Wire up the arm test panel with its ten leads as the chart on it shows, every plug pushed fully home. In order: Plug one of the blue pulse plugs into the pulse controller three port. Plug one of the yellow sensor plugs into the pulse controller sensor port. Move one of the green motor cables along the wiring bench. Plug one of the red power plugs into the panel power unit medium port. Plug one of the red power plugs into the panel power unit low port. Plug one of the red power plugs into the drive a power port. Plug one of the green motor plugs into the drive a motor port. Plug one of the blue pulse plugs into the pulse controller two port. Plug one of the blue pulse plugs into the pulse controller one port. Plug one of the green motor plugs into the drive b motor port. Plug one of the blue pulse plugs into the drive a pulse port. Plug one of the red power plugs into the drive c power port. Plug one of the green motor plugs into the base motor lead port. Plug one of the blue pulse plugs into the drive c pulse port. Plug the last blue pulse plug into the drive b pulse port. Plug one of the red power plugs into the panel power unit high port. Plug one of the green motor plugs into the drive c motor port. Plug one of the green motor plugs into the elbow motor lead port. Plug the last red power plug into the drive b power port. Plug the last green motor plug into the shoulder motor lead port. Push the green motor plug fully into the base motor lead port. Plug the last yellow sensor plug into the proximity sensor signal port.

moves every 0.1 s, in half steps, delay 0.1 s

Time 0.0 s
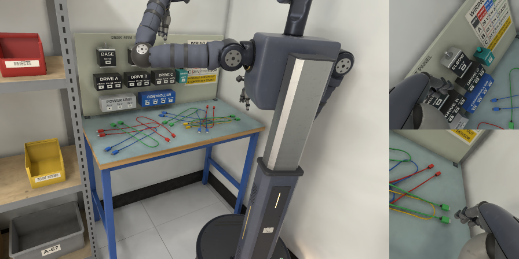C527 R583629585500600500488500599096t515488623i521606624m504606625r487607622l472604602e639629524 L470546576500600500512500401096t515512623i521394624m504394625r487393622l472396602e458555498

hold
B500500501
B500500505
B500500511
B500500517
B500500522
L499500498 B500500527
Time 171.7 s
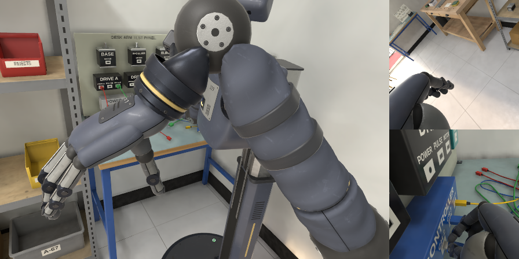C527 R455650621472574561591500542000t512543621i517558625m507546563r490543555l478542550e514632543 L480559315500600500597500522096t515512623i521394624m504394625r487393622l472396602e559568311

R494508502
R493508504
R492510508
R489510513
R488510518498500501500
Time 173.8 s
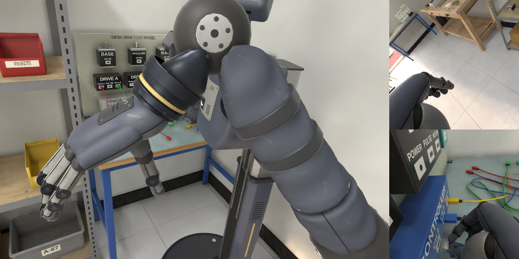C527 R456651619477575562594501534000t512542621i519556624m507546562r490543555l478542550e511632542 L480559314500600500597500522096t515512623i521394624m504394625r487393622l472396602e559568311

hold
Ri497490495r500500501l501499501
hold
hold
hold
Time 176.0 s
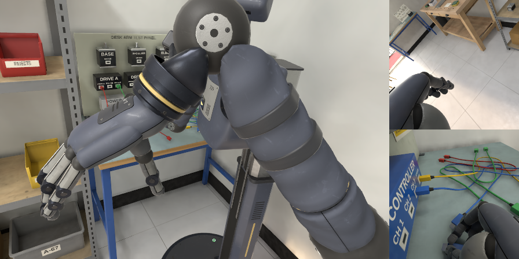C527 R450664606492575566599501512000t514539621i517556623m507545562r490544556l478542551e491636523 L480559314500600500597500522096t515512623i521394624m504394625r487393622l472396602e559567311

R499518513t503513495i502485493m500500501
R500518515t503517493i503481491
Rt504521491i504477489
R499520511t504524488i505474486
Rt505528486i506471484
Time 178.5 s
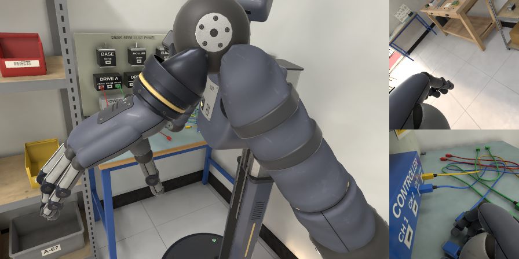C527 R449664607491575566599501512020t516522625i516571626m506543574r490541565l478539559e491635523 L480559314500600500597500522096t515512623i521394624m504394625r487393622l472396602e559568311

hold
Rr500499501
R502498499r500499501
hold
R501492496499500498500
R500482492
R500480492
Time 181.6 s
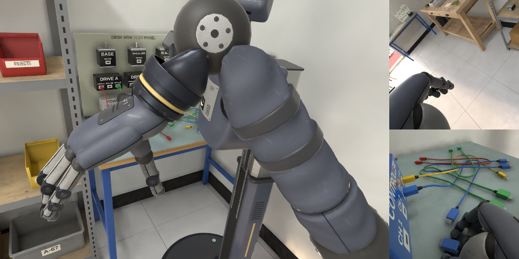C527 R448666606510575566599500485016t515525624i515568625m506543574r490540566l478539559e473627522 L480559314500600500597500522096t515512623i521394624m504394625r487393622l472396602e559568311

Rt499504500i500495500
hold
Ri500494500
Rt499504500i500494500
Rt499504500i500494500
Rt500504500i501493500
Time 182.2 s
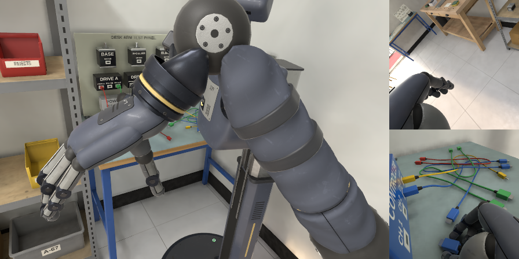C527 R448666606510575566599500485008t516529624i515562626m506543574r490540566l478539559e473627522 L480559314500600500597500522096t515512623i521394624m504394625r487393622l472396602e559568311

Rt500504500i501493499
Rt499501500i500497499
Rt500505498i501493497
Rt500510497i502488496m500500497r500500497l501501498
Rt500514496i502485495
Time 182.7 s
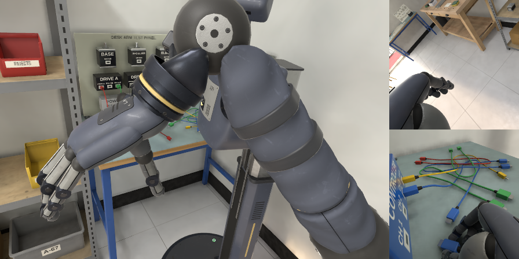C527 R448666606510575566599500485005t516530624i516558625m506543573r490540565l478539559e473627522 L480559314500600500597500522096t515512623i521394624m504394625r487393622l472396602e559568311

Rm500500497r500500497l501501497
Ri502486495m500500497r500500497
R506500492m500500497r500500497l500500498
R520494472m500500497r500500497l500500498
R533486450t500512497i502487496m500500497r500500497l500500498e520526435
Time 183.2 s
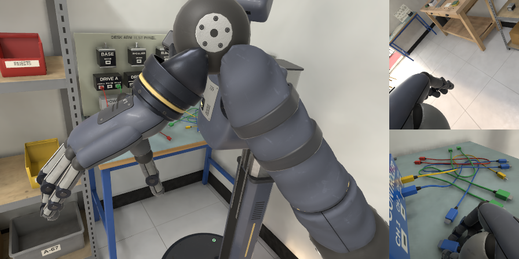C527 R450666604510575565599500485005t515531624i516558626m506544568r490540560l479540555e475629519 L480559315500600500597500522096t515512623i521394624m504394625r487393622l472396602e559568311

R544478431t501508498i502492497m500500497l500501498e527530412
R545462433500494500500t502509498i502490497m500500497r500501498l500501498
R532436463500486500500t502511497i502489496m500500497r500501498l500501498
R519430495499478498500t501513496i501487495l500501498
R516452514498470499500t501514496i502486495m500501498r500501499
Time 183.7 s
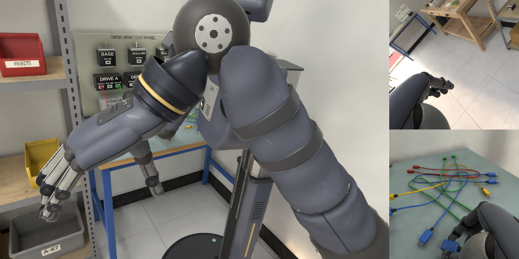C527 R459653592503575566600501495005t516531624i516558626m507544564r490541557l478541552e483635503 L480559314500600500597500522096t515512623i521394624m504394625r487393622l472396602e559567311

R518476520498466499500e548520502
R518484522498464501500t501512497i502489496r499501499e558522510
R520488522498464501500t501507498i501493497r499501499e558520510
R520492522498464499500t501506498i501494498m500500501r499501500e555516506
R517494525498464499500r500501501l501499501e552512509
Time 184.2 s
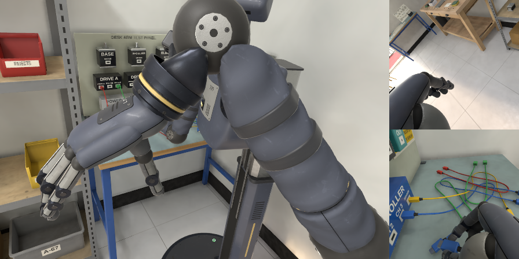C527 R463649597482577561596500528006t516530624i516558625m507545563r490542556l478542551e497640504 L480559314500600500597500522096t515512623i521394624m504394625r487393622l472396602e559568311

R510498532498464499500m500500502
R502504547498466499500r500500501
R490510567498472501500i501492498l500500501
R483516570500480500500t501508498i501491497
R482516556500488500500t501509498i501489497m500500499r500500499l500501499
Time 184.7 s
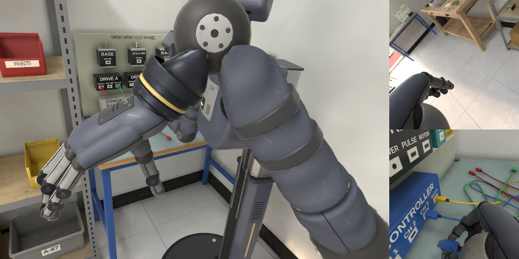C527 R462650611467579552584500554006t516530624i516558626m507545565r490542558l478541553e504641513 L480559314500600500597500522096t515512623i521394624m504394625r487393622l472396602e559568311

R485512537500494500500t501511497i501488496m500500498r500501499
R489506520t501512497i501487496
R494504510500498500500t501511497i502489496r500501499
R498502507t501507499i501493498e507500511
R500502506i501494498m500500501
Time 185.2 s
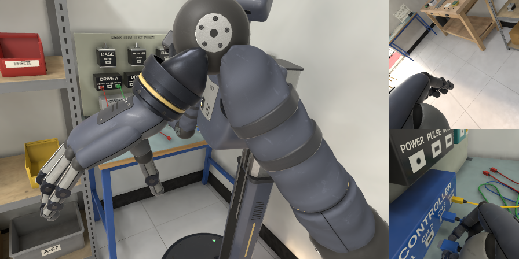C527 R459652617465579551582500557006t516530624i516557626m507545563r490543556l478542551e504640518 L480559314500600500597500522096t515512623i521394624m504394625r487393622l472396602e559568311

Rr500499501l500499501
Rm500500502
hold
hold
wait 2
R500500500502500501500
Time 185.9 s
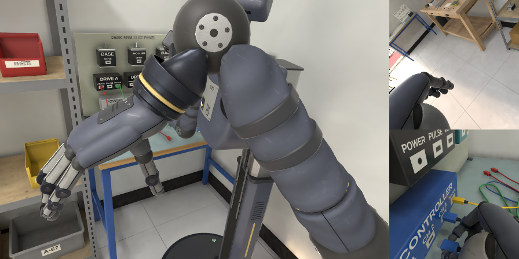C527 R459652617465579551583500556006t516530625i516558626m507545565r490542557l478541552e504640519 L480559315500600500597500522096t515512623i521394624m504394625r487393622l472396602e559568311

R498500499509500504500
R498498499517502508500
R498496501521502511500
R499498502521502511500
R496500507514502507500
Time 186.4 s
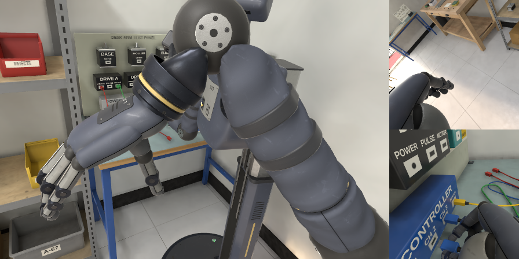C527 R458652618460568562583498555006t516530625i516558626m507545565r490542557l478541552e507642515 L480559314500600500597500522096t515512623i521394624m504394625r487393622l472396602e559568311

R491502513
R489500513
R491500513
hold
Ri501491497
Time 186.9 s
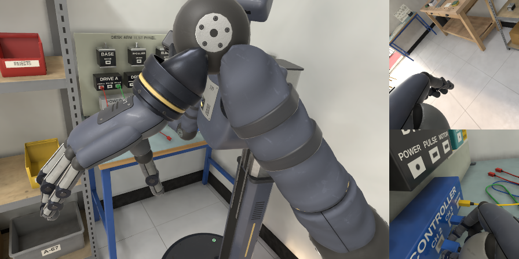C527 R456652620460566564584498555005t516531625i516558626m507545565r490542557l478541552e505641516 L480559314500600500597500522096t515512623i521394624m504394625r487393622l472396602e559568311

Rt501508498i502490497m500500499
Rt501510497i502489496r500501499l501501499
Rt501512497i502488496m500500498
R497502503t502517494i503483493m500500499
R493502506500504500500t503529488i505471486l500500501
R490502509500506500500t505539480i508462477
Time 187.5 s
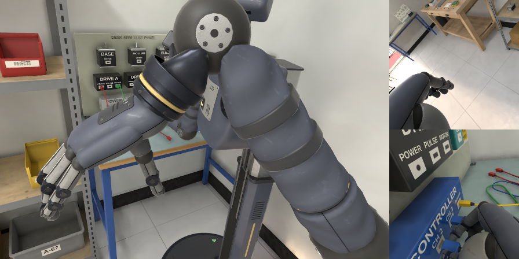C527 R456652620460566564584498554005t516531624i516558626m507545564r490543557l479542551e504641517 L480559314500600500597500522096t515512623i521394624m504394625r487393622l472396602e559568311

R488504511500506500500i508462476l500499500
R487504514500504500500t506538481i508461476l500500499
R486504516500502500500m500500499
R486504516500502500500t509536482
R486504516500504500500
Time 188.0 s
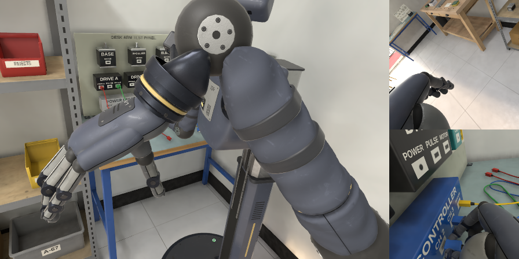C527 R456652622464566566587498550002t512534623i516559626m507545563r490543556l478542551e501640518 L481559314500600500597500522096t515512623i521394624m504394625r487393622l472396602e559568311

R485504512500510500500
R486504510500512500500
R487504512500512500500
hold
R488504511
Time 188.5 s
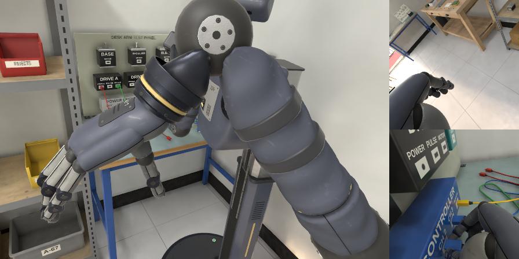C527 R455652622471566569591497541002t512535623i516559626m507545563r490543556l478542551e496638519 L481559314500600500597500522096t515512623i521394624m504394625r487393622l472396602e559568311

hold
hold
R495502503t506519493i504477491
R501502496t500499500i500499500
R501502496t499499500i499501500
R501498496t498497500i497502499
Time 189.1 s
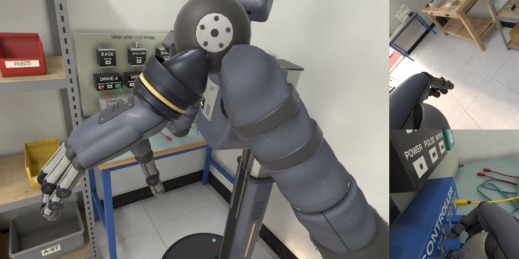C527 R455652622470566569591498542005t513533623i516562627m507545563r490543556l478542551e497639517 L480559315500600500597500522096t515512623i521394624m504394625r487393622l472396602e559568311

R513486478500494500500t499497500i499503499
R527474460500486500500t500492500i499507499m500500502r500499502l500499501e550516470
R543466450500474500500t502493501i500508499m500497504r500498504l500500503
R549468450498466501500i500505500m500500505l500499503
R546480463498464501500t502498501i500501500m499500506r500497504l501497504
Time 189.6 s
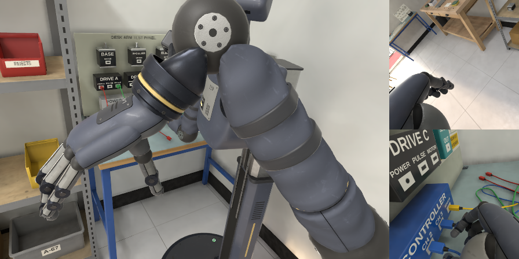C527 R462645611459567562582498557016t513525624i515570625m507543566r490541560l478541554e511643510 L480559314500600500597500522096t515512623i521394624m504394625r487393622l472396602e559568311

R540492477499462498500m499500506r500498504l501498505
R535502485499462498500t501500500m500500506l500500503e602496496
R536506487498462501500t501500500i500499500m500499503r500500502l500501503e611488504
R536506487498462501500m500500502r500500502e627472521
R536504487500462500500e631460528
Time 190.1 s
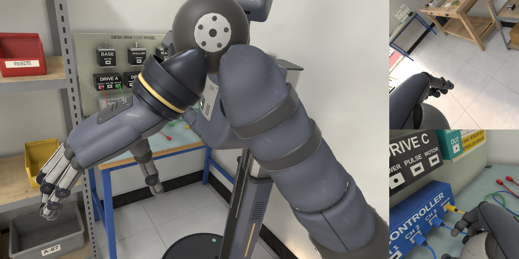C527 R472645606440568543557498582016t515525624i515570625m506543573r490539564l478540559e540640510 L480559315500600500597500522096t515512623i521394624m504394625r487393622l472396602e559567311

R536504489499462498500r500501501l501499501e620452525
R537506490498462499500r500501501e611442523
R534504489498462501500e613428529
R533506485498460501500e606418533
R533506485499460498500e595410533
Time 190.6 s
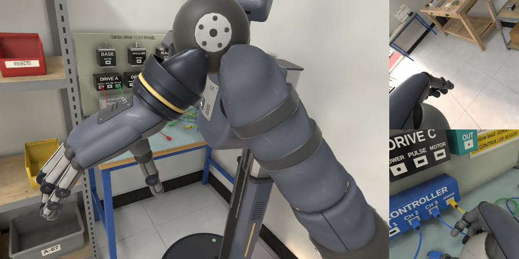C527 R480647601430568519525498597016t515525624i515570625m506543574r490540566l479539560e571623517 L480559315500600500597500522096t515512623i521394624m504394625r487393622l472396602e559568311

R534506487499462498500
R532508488499462498500
R532508490498462499500
R529508491498466499500e540412541
R525506493499472498500e517462510
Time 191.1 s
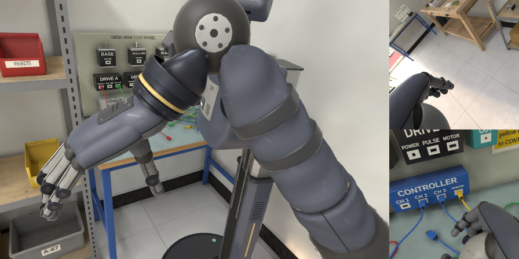C527 R489649597429570494490499600016t515525624i515570625m506543574r490540566l479539560e588597528 L480559315500600500597500522096t515512623i521394624m504394625r487393622l472396602e559568311

R521504493500474500500e507492494
R522504490500472500500e504496493
R522506490499472498500e502502491
R524504490499470498500e494522485
R526504487500464500500e485544475
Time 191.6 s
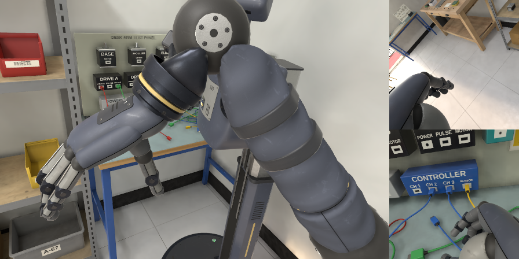C527 R496650594434571476466500594016t515525624i515570625m506543574r490540566l479539560e589598525 L480559314500600500597500522096t515512623i521394624m504394625r487393622l472396602e559568311

R527504485500462500500e476554477
R527504485502460499500e472550489
R528504487502460499500e474536505
R528506487499462498500e484514519
R528506487499462498500
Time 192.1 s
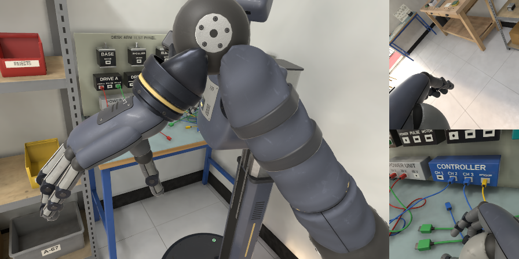C527 R504651589446571455435499576016t515525624i515570625m506543574r490540566l479539560e583608524 L480559314500600500597500522096t515512623i521394624m504394625r487393622l472396602e559568311

R527504485501460498500e489502528
R529504484501462498500e484508525
R529506484499462498500e487502528
R529506486500462500500
R529508486502462499500
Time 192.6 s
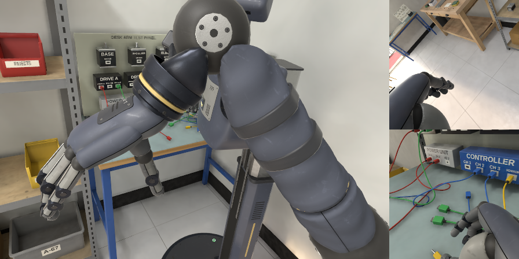C527 R512653584466572440413499548016t515525624i515570625m506543574r490540566l479539560e580608531 L480559314500600500597500522096t515512623i521394624m504394625r487393622l472396602e559568311

R527508485501462498500
R525506485501460498500
R527506485501460498500
R527506483502462499500e481504523
R527504485500464500500e480508520
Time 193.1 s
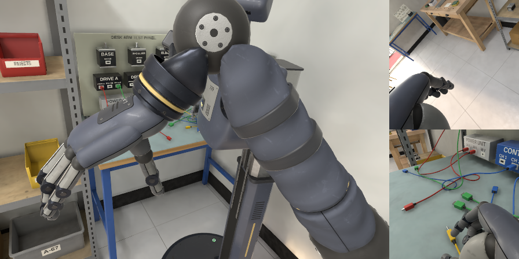C527 R521654580490574433401499514016t515525624i515570625m506543574r490540566l479539560e577606539 L480559315500600500597500522096t515512623i521394624m504394625r487393622l472396602e559568311

R526504487500464500500
R524504488501466498500
R520502489501474498500
R514500492500482500500
hold
